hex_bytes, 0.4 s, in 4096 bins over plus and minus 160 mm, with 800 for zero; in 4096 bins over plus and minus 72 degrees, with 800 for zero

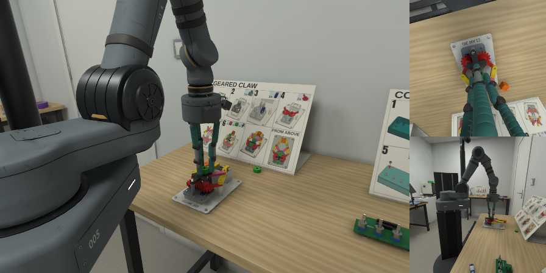R -14 312 625, 0 100 0, -99 0 12, 24. Base. Camera 399, -1 34 94, 100 4 0

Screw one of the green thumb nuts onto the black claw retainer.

80280080D800800800BB4800800800
